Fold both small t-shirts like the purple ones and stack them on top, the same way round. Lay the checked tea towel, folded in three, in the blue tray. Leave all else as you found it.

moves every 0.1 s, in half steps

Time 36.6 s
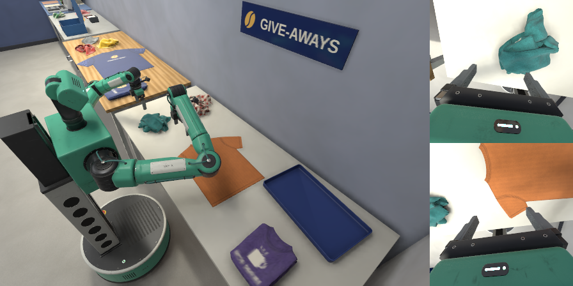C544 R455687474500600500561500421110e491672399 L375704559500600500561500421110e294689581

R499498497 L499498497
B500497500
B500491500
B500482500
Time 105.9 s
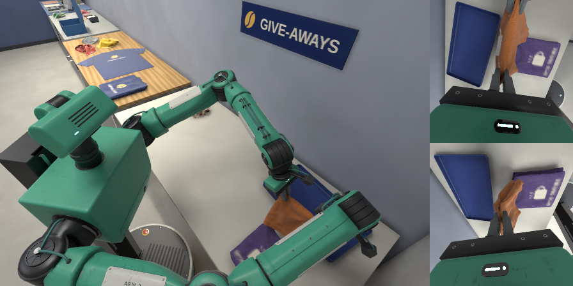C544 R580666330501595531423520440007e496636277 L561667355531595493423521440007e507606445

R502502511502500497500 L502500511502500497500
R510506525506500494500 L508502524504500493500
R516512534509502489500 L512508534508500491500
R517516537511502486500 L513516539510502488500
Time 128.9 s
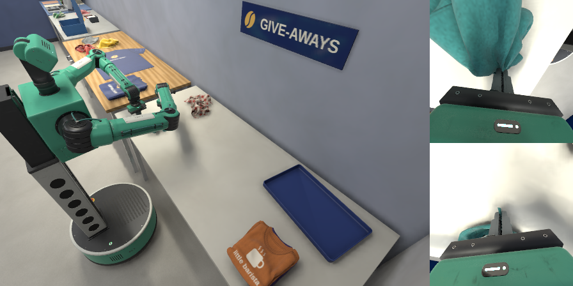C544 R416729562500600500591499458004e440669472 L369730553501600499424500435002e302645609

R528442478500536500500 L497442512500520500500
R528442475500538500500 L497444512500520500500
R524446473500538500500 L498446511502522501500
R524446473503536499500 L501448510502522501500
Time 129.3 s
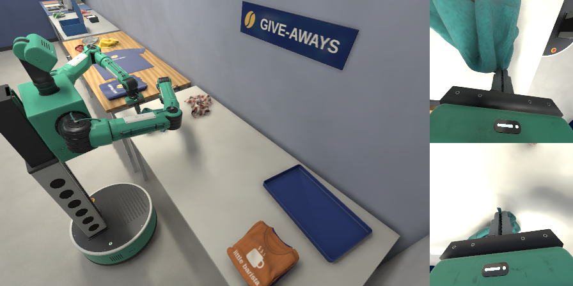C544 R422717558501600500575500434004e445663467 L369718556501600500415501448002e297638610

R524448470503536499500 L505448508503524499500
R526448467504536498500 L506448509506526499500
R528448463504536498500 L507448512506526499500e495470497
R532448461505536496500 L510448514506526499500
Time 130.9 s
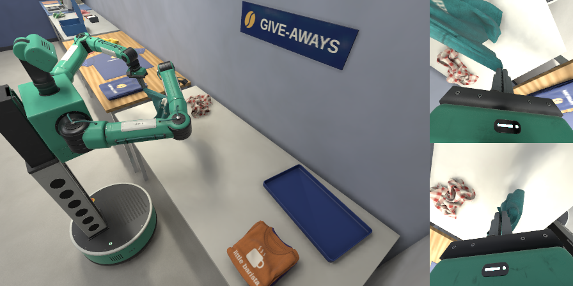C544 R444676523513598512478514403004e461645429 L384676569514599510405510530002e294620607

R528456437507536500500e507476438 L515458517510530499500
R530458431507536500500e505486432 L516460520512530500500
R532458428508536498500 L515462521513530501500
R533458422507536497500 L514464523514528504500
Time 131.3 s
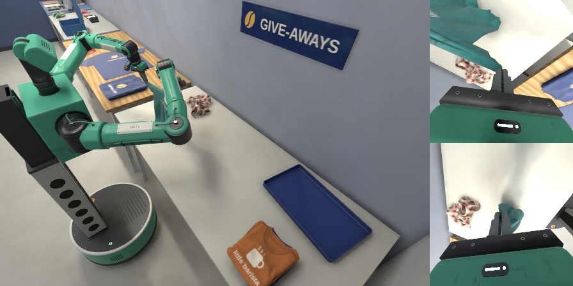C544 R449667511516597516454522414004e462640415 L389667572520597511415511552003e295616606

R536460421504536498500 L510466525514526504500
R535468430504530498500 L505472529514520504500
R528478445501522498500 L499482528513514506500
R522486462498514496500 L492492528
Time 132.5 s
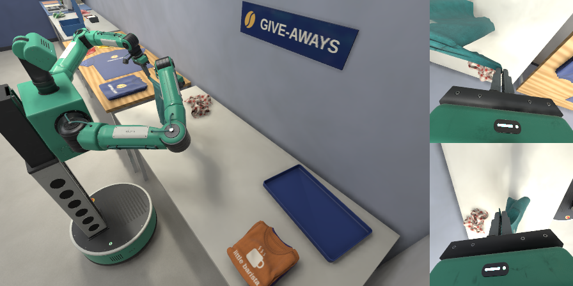C544 R453658499519596518436526427004e461636403 L394658574523596512427509568004e296613605

R512450484e499454497 L486454517e501454498
R512444484e500452500 L485448519e502452497
R512454484e499458497 L485458519e501456498
R512460484e499460497 L486464517e503458499
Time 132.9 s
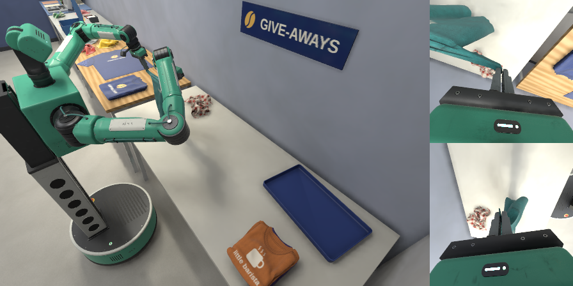C544 R453647499519596518437526427004e461627404 L394647573523596512427509568004e296603605

R512460484e499460497 L488464519e503458499
R512460484e499460497 L488464519e503458499
R512458484e499460497 L485462519e503458499
R512462484e500460496 L485466519e502458501
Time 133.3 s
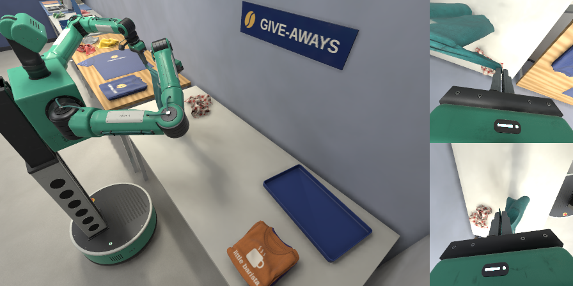C544 R453639499519596518436526427004e461618404 L394638574523596512427509568004e296594605

R512472484e500464493 L486476517e502462501
L486492517
hold
R512500484
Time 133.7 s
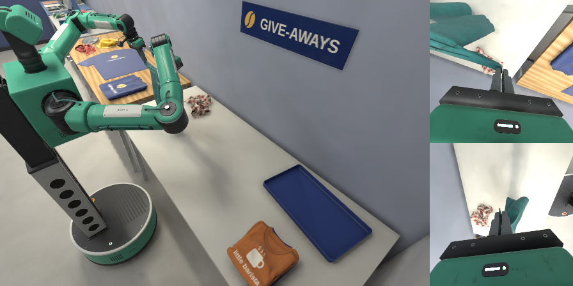C544 R453635499519596518437526427004e461614403 L394635573523596512427509568004e296590605

hold
hold
hold
hold
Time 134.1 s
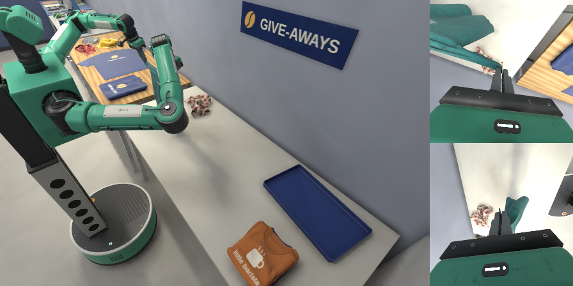C544 R453635499519596518437526427004e461614403 L394635573523596512427509568004e296590605

hold
hold
hold
hold
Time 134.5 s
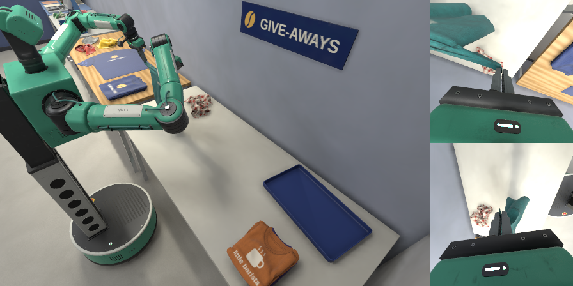C544 R453635499519596518437526427004e461614403 L394635573523597512427509568004e296590605

hold
hold
R503498495 L496502507
R496496507 L506500499
R500498504 L502500504
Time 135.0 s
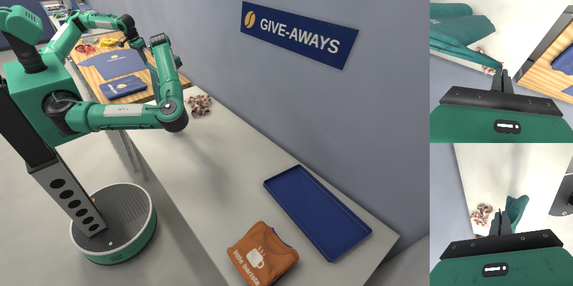C544 R452635500520596518436526428004e461613406 L395635572523597513427508568002e299589605

L495502508
L492500509505498503500
hold
L492500509
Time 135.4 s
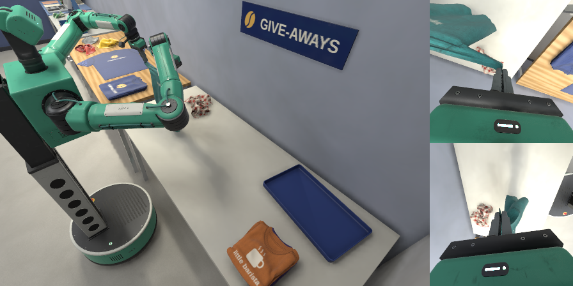C544 R451635501520596517436526427004e461613406 L396635572522597514427507568002e300589604

hold
hold
hold
hold
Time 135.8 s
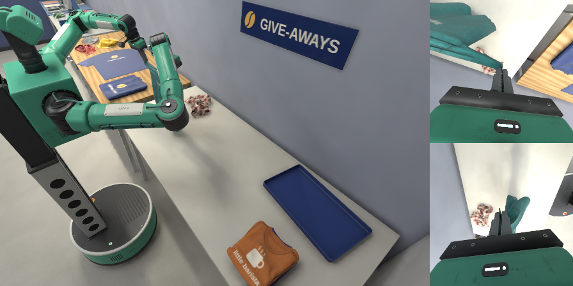C544 R452635501520596517436526428004e461613406 L396635572522597514427507568002e300589604

B500499500
B500492500
B500480499
B499467498
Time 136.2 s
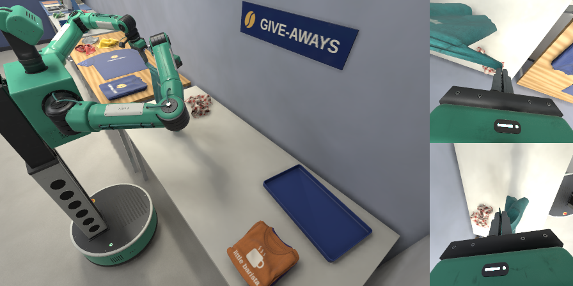C544 R453635499520597517436526427004e463613403 L397635570523597513427508568002e302589601

B499456498
R514500478 B499448498
B499441497
B499437497
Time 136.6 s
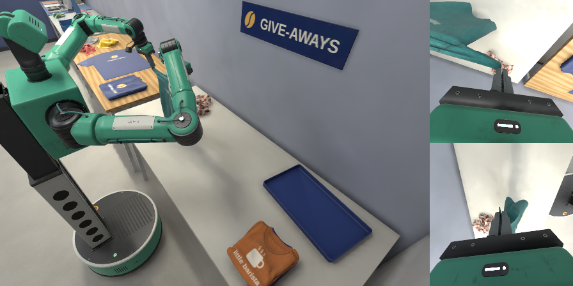C544 R468635479520596517436526428004e476613384 L413635550522597513428507569002e317589584

B499436497
B498438497
B498443497
B499449497
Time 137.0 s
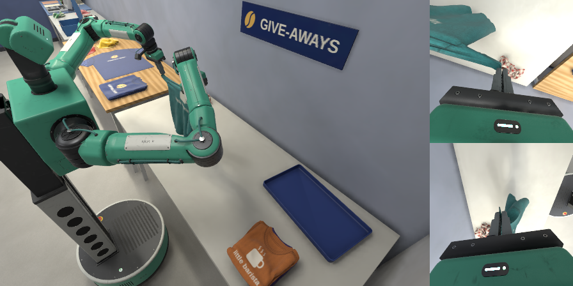C544 R485635457520596517435526429004e492613362 L430635528522597513428507569002e334589563

B500458497
B500470498
B499482499
hold
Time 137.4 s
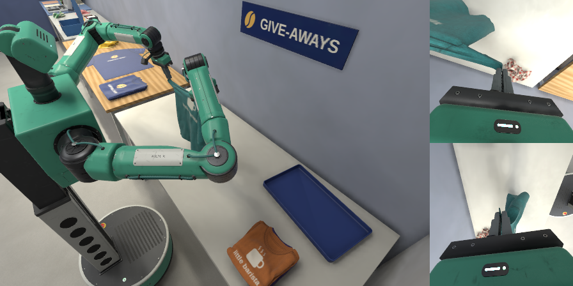C544 R494635444520597517434526429004e500613351 L439635517522597513429507570002e343589552

hold
hold
hold
hold
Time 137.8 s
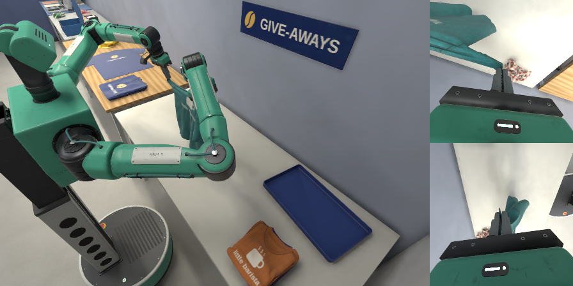C544 R492635445520596517435526429004e500613350 L438635517523597513429507570002e343589552

hold
hold
hold
hold
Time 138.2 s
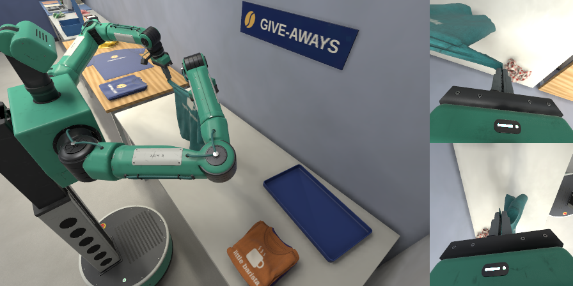C544 R493635445520596517435526429004e500613350 L439635517522597513429507570002e344589552

hold
R498498499500500500500 L498498499500500500500
R495502497 L496506495
R495510490 L489520498
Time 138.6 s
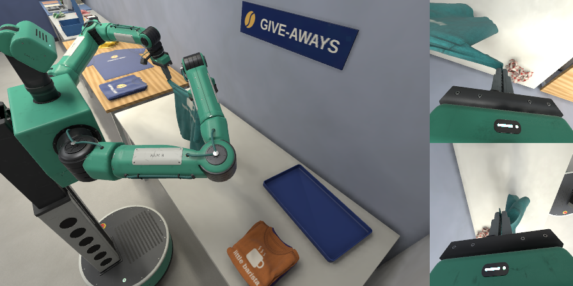C544 R492635446520596518435526429004e500613350 L439635516523597511429509570002e344589552

R494518484 L483536496
R490526482 L479550492
R485532479 L479558489
R483536478 L480560487e504518505
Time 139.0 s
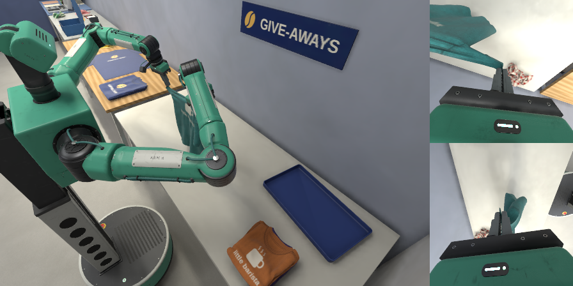C544 R489641443520596518435526429004e500616348 L436645513523597512429509570002e343593553

R483536478 L480560487e505516503
R482538476 L478560486
R481538478 L478560486
R482540479 L476560485
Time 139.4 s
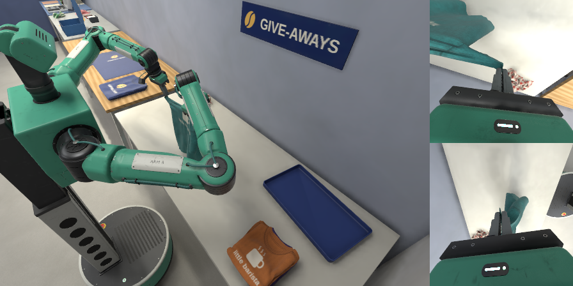C544 R485649440520596518435526429004e500620344 L433657509523597512429509570002e343598554

R482542479496500502500 L476558482502498504500
R482542479495498504500 L478560479500498507500
R481542481495498504500 L479562477497498508500e519522500
R480540480495498504500 L482562479497496508500
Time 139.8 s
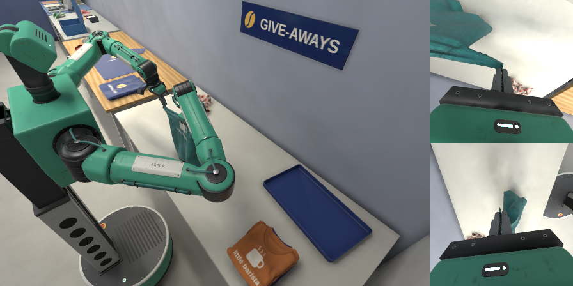C544 R480658436517597516435523428004e499624341 L429669504521597510429508570002e346603555

R478540479492500505500 L482562479497498508500
R478542479492500505500 L481562478498498506500
R478546479495498504500 L482564476498498506500
R481548478495498504500 L485566476497498508500
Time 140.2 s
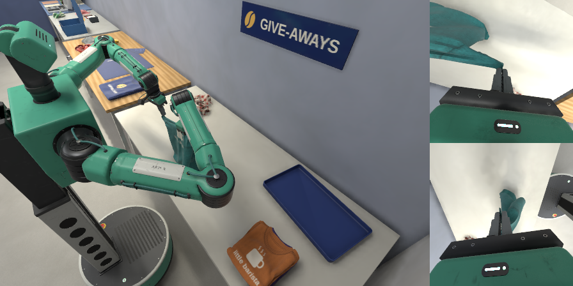C544 R476668433514598512434518427004e499628339 L427682498516598508428507569002e350609555

R481544481495498504500e498512489 L486558477498498506500
R485536486495498504500e498510496 L485544483500498504500
R489522491 L487526491498498503500
L492512497
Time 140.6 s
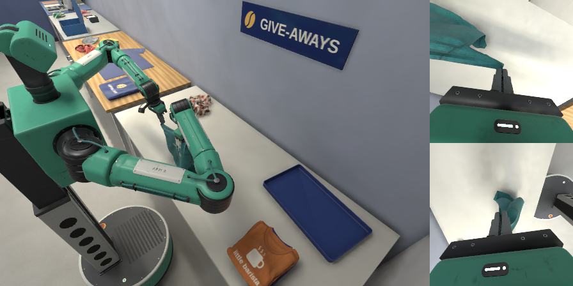C544 R473676430511599510434515426004e498631338 L425691494513599506427506568002e353614555

R498500496
hold
hold
hold
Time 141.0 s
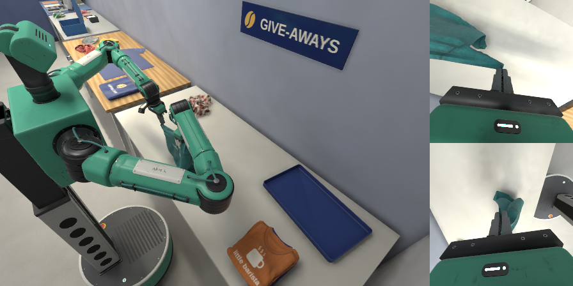C544 R472676430511599510434515426004e498631337 L425692494513599505427506568002e353614555

hold
hold
hold
hold
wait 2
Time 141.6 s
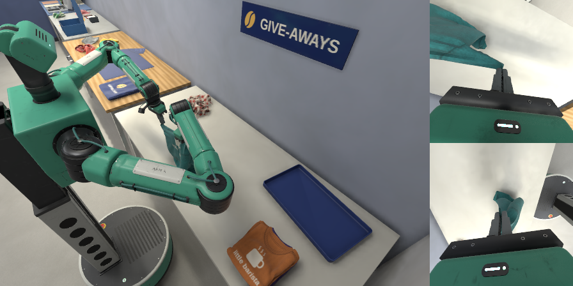C544 R472676430511599510434515426004e498631337 L425692494513599505427506568002e353614555

hold
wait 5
R502512501 L496508502503498502500
R502528504 L497516505
R503542507497500501500 L498524511505498503500
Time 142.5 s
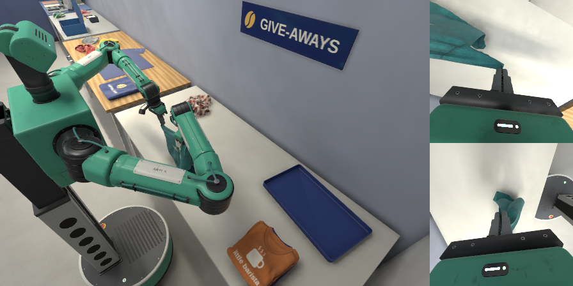C544 R473680431511599510434515426004e498632338 L425694495512599506427505568002e354615554

R502550511496500500500 L499530516505496503500
R503552514494500501500 L501532520502496504500e509510496
R503552518495500504500 L503532521501498506500
R508550524495500504500 L509532527498498506500
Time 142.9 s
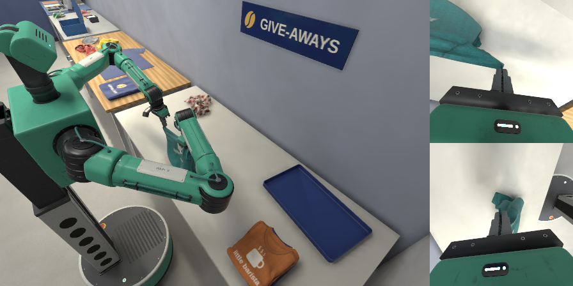C544 R474691435509599507433511426004e498638342 L426700499509599508426502567002e356617554

R512546529494498506500 L514534530496500507500
R516544531494498506500 L518532535496500507500
R516544534494500506500 L518530535496498507500
R516542534494500506500 L515530536496498507500
